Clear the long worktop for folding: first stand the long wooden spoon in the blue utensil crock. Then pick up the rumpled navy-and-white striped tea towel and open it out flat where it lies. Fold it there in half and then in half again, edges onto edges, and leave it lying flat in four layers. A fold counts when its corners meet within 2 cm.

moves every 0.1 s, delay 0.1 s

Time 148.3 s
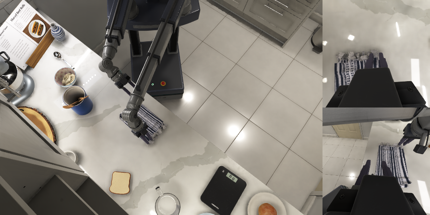C570 R464810377567556451438505422034e427775433 L479830318535589470436499423017e466775362

L501508500510499507500
L504507498509499507500
L506505497507500506500
L505503497505500506500
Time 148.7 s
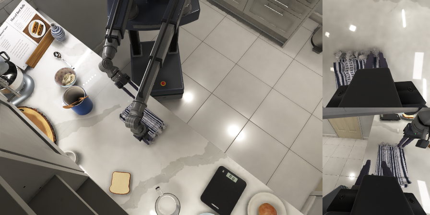C570 R464810377567556451438505422034e427775433 L479834318527595483437504423017e469775353

L504502498503500505500
L503501499502500503500
L502500500501500502500
hold
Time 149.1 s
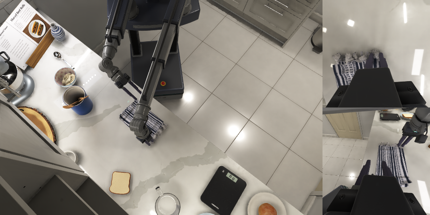C570 R464809377567556451438505422034e427774433 L480835317521597487436504423017e474774349

hold
L501499500500500499497
L502499500501500499494
hold
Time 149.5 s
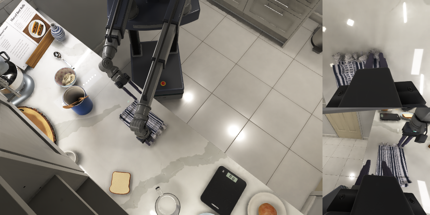C570 R464810377567556451438505422034e427775433 L480835317521597487436504423017e475775349

hold
L502499501500499500490
hold
L501499501501500499500
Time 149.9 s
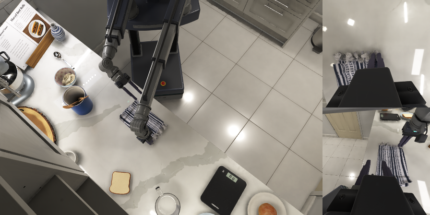C570 R464809377567556451438505422034e427775433 L481835317521597488437504423005e475775349

hold
L501499501500500500503
L501499501500500500500
hold
